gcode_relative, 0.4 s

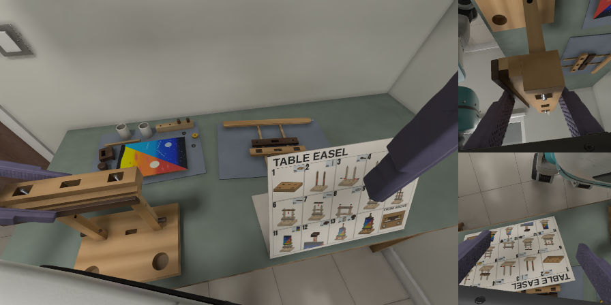R 252 -171 1222, 0 0 -100, 0 100 0, 128. L 244 339 1065, 29 -77 -57, 94 35 1, 62. Base. Head 10 50. Camera 146 13 1365, 63 11 -77, 17 -99 0

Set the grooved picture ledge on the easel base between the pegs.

T2 G91 G1 X0.2 Y-0.3 Z-37.6 A0.0 B0.0 C0.0 S51.8
